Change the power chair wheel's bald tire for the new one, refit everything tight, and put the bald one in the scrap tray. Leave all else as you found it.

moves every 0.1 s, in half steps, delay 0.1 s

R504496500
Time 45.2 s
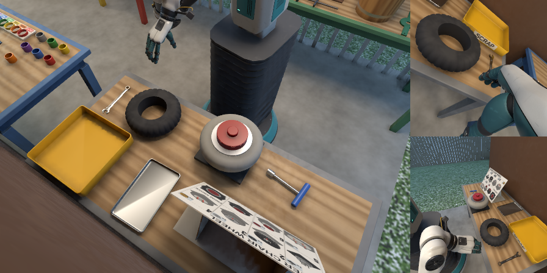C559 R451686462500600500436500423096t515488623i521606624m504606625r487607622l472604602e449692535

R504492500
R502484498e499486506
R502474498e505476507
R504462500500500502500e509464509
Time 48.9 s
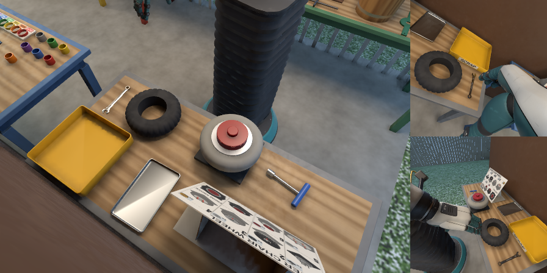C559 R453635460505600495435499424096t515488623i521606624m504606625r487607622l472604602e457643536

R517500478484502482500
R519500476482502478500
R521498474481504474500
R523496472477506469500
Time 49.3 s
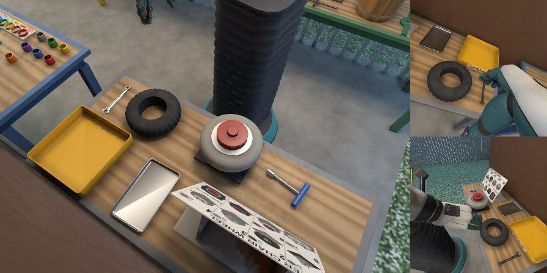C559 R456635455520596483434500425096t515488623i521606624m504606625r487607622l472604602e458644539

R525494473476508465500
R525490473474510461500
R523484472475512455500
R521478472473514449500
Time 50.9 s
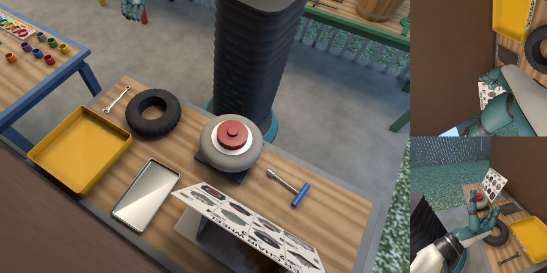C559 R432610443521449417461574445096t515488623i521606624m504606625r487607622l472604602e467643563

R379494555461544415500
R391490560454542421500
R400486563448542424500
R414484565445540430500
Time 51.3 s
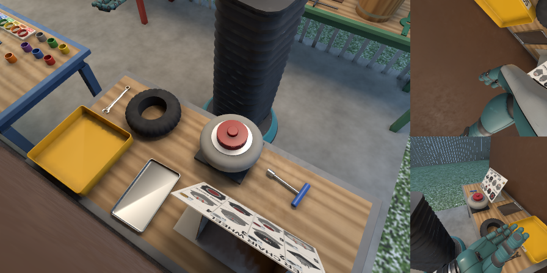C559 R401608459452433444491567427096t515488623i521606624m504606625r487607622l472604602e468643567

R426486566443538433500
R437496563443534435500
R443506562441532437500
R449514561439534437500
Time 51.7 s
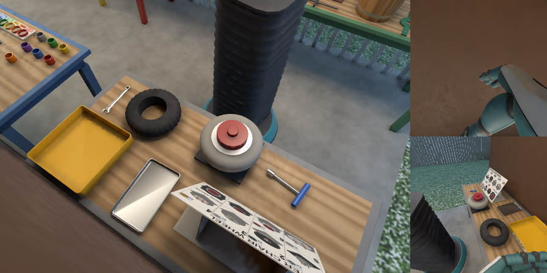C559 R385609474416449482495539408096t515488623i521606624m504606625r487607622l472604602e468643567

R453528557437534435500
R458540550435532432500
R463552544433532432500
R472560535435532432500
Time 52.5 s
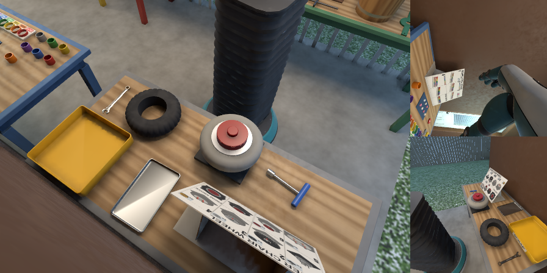C559 R371637494422555528451472418096t515488623i521606624m504606625r487607622l472604602e465645556

R517550494456528447500
R521544490461526451500
R525540489467526454500
R528534487472524459500
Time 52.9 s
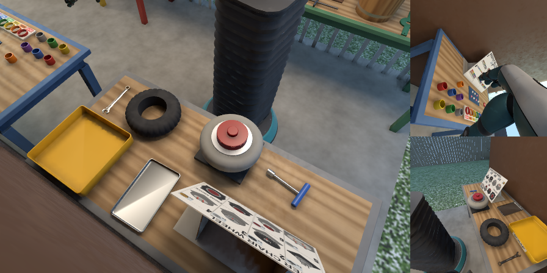C559 R375650492455587518424473440096t515488623i521606624m504606625r487607622l472604602e463645552

R528528485476522461500
R528520485480518466500
R526516487485516472500
R523512489487514476500
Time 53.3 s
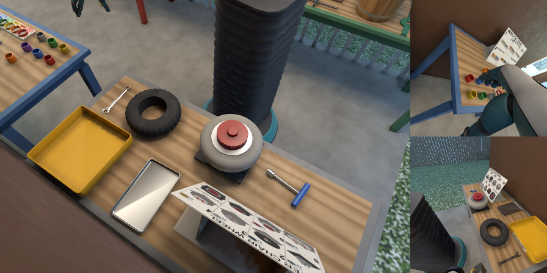C559 R382657489485599506410489458096t515488623i521606624m504606625r487607622l472604602e462645549

R521508490490512479500
R517504492494508483500
R513502493495506487500
R509500495497504494500
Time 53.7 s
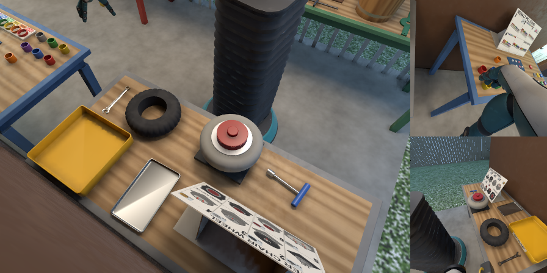C559 R386659487499600501406499465096t515488623i521606624m504606625r487607622l472604602e461644547

hold
hold
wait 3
R504494500
hold
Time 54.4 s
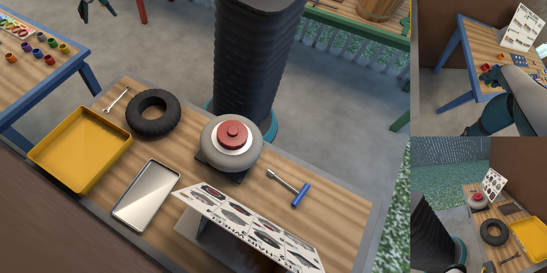C559 R387659486500600500406500466096t515488623i521606624m504606625r487607622l472604602e461644547

R504494498
hold
hold
B500501501
B500506507
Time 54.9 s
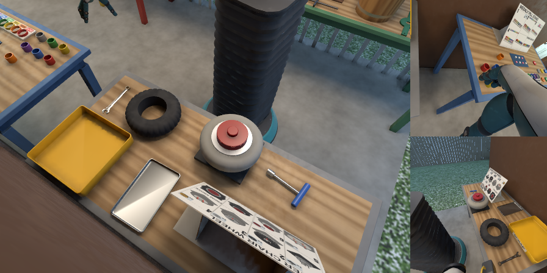C559 R387659486500600500406500465096t515488623i521606624m504606625r487607622l472604602e461644547

B499515516
B498525526
B497535536
B496543544
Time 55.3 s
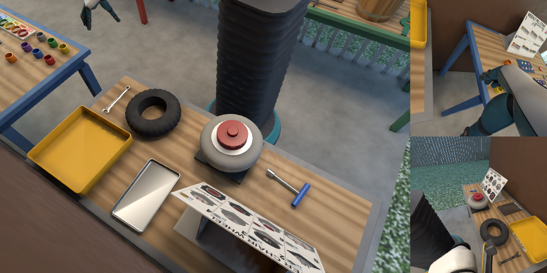C559 R399659464500600500410500457096t515488623i521606624m504606625r487607622l472604602e467645534

B495550552
B494555558
R500498504 B494560563
B493563567
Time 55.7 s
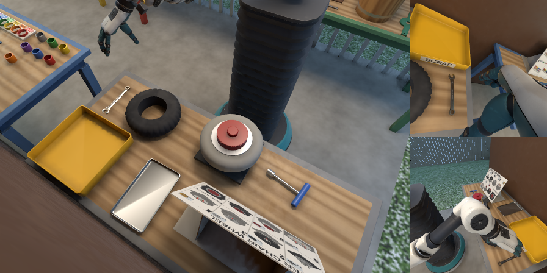C559 R426659430500600500417500444096t515488623i521606624m504606625r487607622l472604602e483645507

B493564567
B493564568
B493563566
B493560563
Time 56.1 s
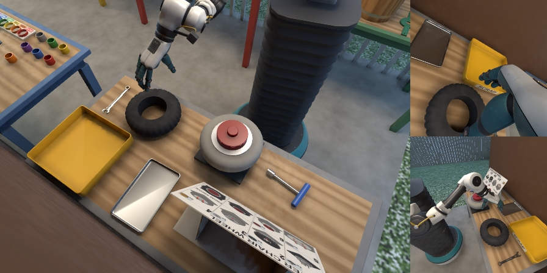C559 R472659388500600500432500427096t515488623i521606624m504606625r487607622l472604602e507644479

B494555558
B495548552
B496542544
B497533535
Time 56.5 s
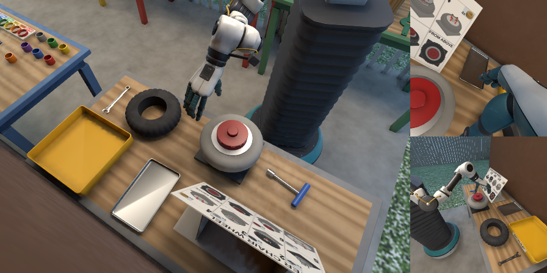C559 R504659369499600500442500418096t515488623i521606624m504606625r487607622l472604602e529644461

B498525526
B499515516
hold
hold
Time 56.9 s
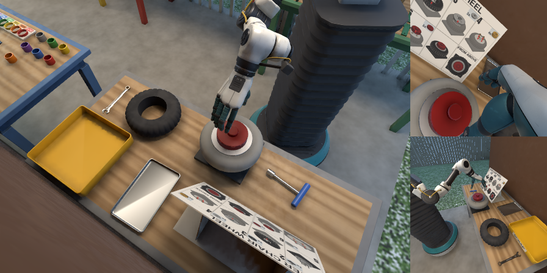C559 R518658362499600500447500415096t515488623i521606624m504606625r487607622l472604602e538644456

B500500500
hold
Ri501500500r500489501l500498501
Ri502500500m501500500r500458494l502476507
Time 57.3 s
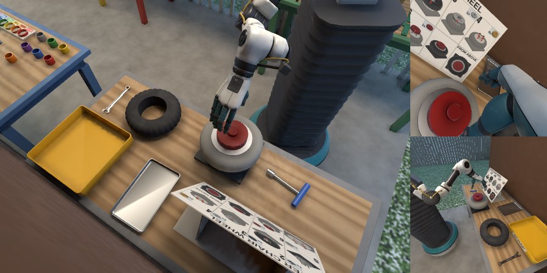C559 R517659362500600500447500415096t515488623i521606624m504606625r488605622l472604602e538644455

Rm502500500r502436467l506446496
Ri502500500m502500500r503447447l507438468
Rr502475453l504461454
Rr501496475l502487464
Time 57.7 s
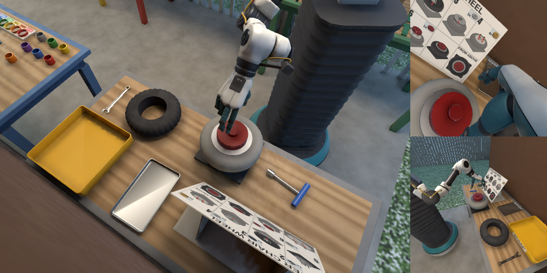C559 R517659362500600500447500415096t515488623i524605624m506606625r490540571l478538570e538644455

hold
Rt500501500i500499500m500499500r500500497l501500494
R504516502t500512501i500485501m500488500
R505548507i500485501
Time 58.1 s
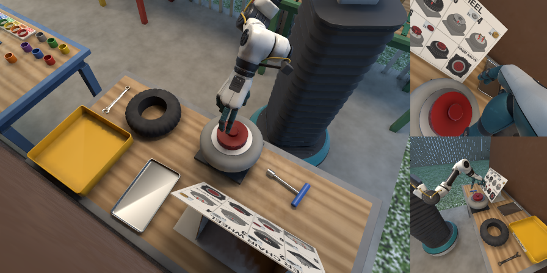C559 R518660362500600500447500415096t515491624i524601625m506604625r490540567l479539561e539645456

R505568507t500515501i500487500m500488500
R506570505t500513500i500490500m500488500
R504554502t500507500i500495500m500489500
R504536502t500506500i500495500m500495500
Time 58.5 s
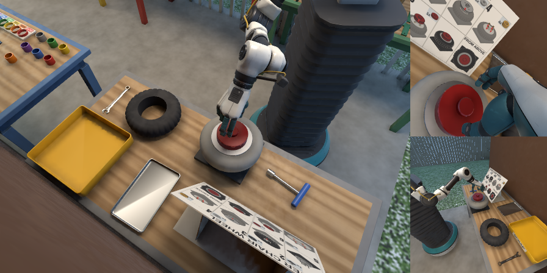C559 R518675363500600500447500415062t515508624i524585625m506585625r490540566l479539560e543649460

R504524500t500502500i500499500
R504524500t500510500i500495500m500497500r500501499l500500498
R504520502t500501500i500499500m500499500r500501500l500500499
R502512502t500509500i500495500m500494500r500501499l500500498
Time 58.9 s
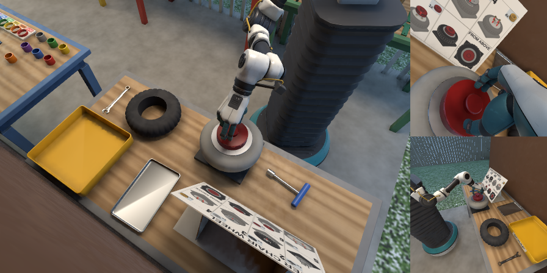C559 R518680363500600500447500415054t515514624i524582625m506584625r490540566l479539559e546651461

Rt500497500i500502500m500499500r500500501l500500501
R502500500t500497500
Ri500503500m500502500
hold
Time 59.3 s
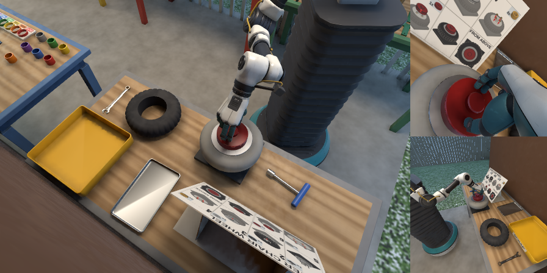C559 R518681363500600500447500415057t515511624i524583625m506583625r490540566l478539560e546651461

Rt500501500i500499500m500499500
R502496500t500505500i500495500m500495500
hold
Rt500505500i500495500m500495500
Rt500504500i500495500m500495500
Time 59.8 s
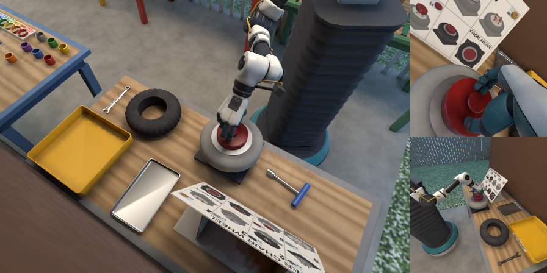C559 R518681363500600500447500415048t515515624i524579625m506578625r490540566l478539560e546651461

Rt500504500i500495500m500495500
Rt500504500i500495500m500495500
Rt500504500i500495500m500495500
Rt500504500i500495500m500495500
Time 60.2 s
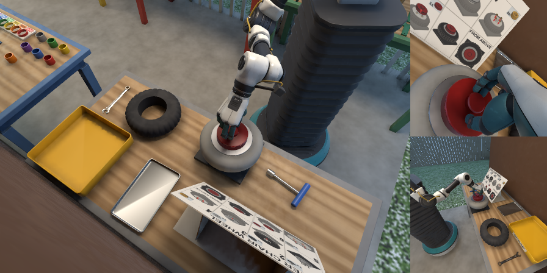C559 R518681363500600500447500415036t515520624i524572626m506572626r490540566l478539560e546651461

Rt500504500i500495500m501500500
Rt500504500i500500499
Rt500501500i500501500
Rt501513497i499492498m499492498r500500498l501500499
Rt502525492i498484496m499485495r500500497l501500497
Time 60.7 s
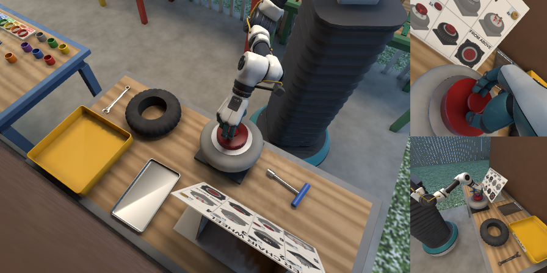C559 R518681363500600500447500415034t515523625i524572625m507573626r490540566l478539560e546651461

Rt503534487i498479494m499481493
Rr500500497l501500497
Rm500482493r500500497l501500497
hold
Rr500500497l500500498
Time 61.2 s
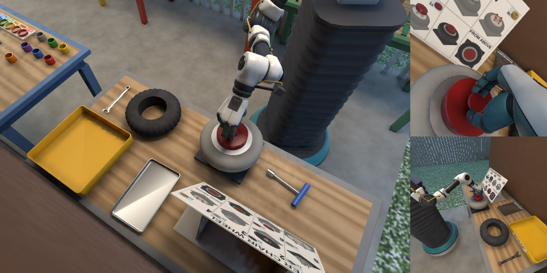C559 R518681363500600500447500415029t516525624i525569625m507570625r490540561l479539555e546651461

Rr500500497l500500498
hold
Rr500501497l500501498
hold
hold
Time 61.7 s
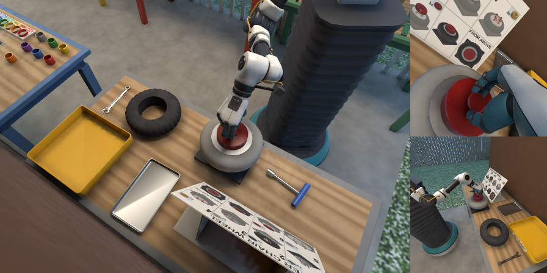C559 R518681363500600500447500415029t516525624i525569625m507570625r490541557l479540552e546651461

R502494502
R502490502r499501499l500501499
R502488500
R502484500
R502482500r500502499l500501499
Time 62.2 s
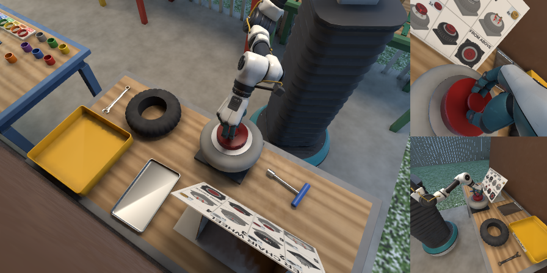C559 R518681363500600500447500415029t516525624i525569625m507570625r490542556l478541551e546651461

R502480500
R502482502
R500482500
R500476500
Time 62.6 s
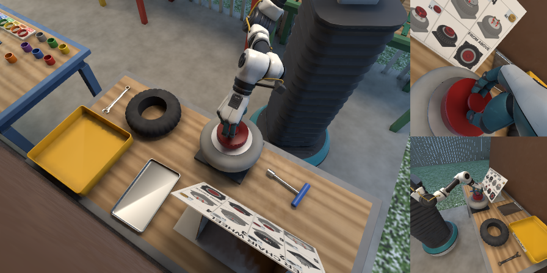C559 R518678363500600500447500415029t516525624i525569625m507570625r490543556l478542550e544650460

R502472502
R504478502
hold
hold
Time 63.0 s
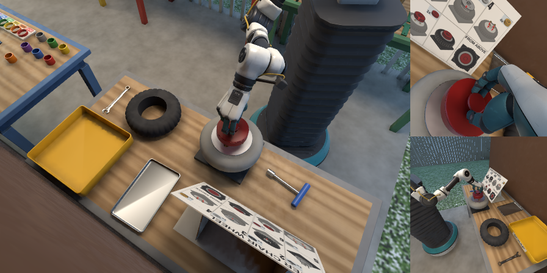C559 R518674363500600500447500415029t516525624i525569625m507570625r490543556l478542550e543649460

hold
R467484506
R432474511
R414478515
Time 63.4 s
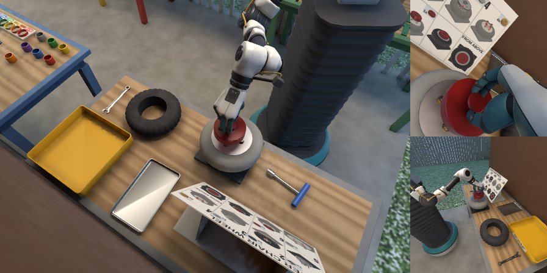C559 R511671364499600500447500415029t516525624i525569625m507570625r490543556l478542550e536644462

R408488514
R408492512
R410494510
R412494510
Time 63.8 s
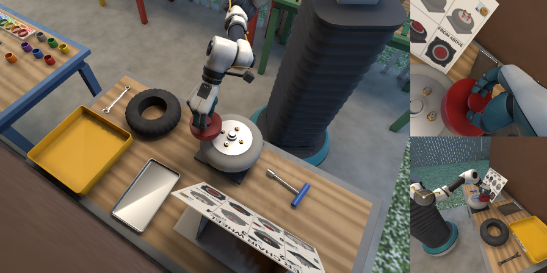C559 R491670366500600500447500415029t516525624i525569625m507570625r490543556l478542550e525633465

R412496510
R416508511
R422526512
R448552512
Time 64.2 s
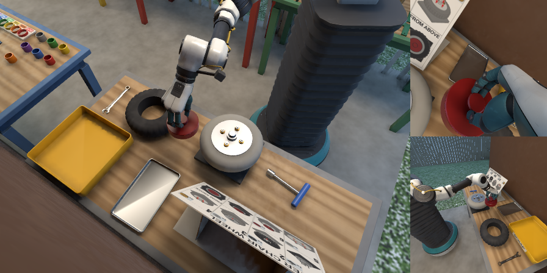C559 R470674369500600500447500415029t515525624i525569625m507570625r490543556l478542550e522628461

R477576511
R497588508
R504590504
R506590501
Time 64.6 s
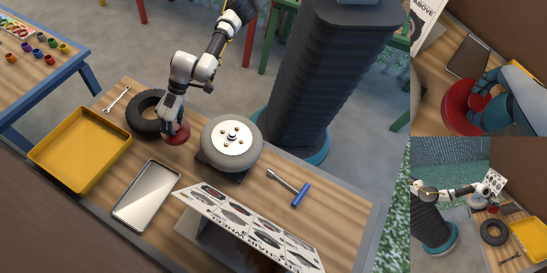C559 R468692370500600500447500415029t515525624i525569625m507570625r490543556l478542550e528634456

R508586499t504533487i496482494
R508570497
R506548499
R506528499
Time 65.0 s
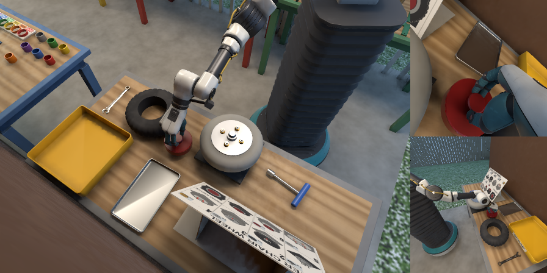C559 R469709369500600500447500415028t516525624i524567625m507570625r490543556l478542550e534637447

R506514501
R506504501i498486496m499481493
hold
hold
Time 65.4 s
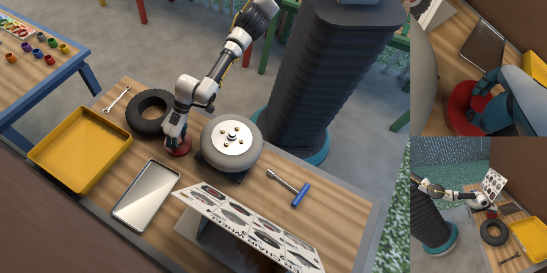C559 R469710369499600500447499415027t517526624i524565624m507570625r490543556l478542550e536637445

Rt502525491i498490497m499486495
Rt500509498i499497499m500495499
Rt500499500i500501500m500501500
Rt500497500i500503500m501503500
Rt500496500i500505500m500505500
Rt499484500i500517501m500515500r500498504l500498504
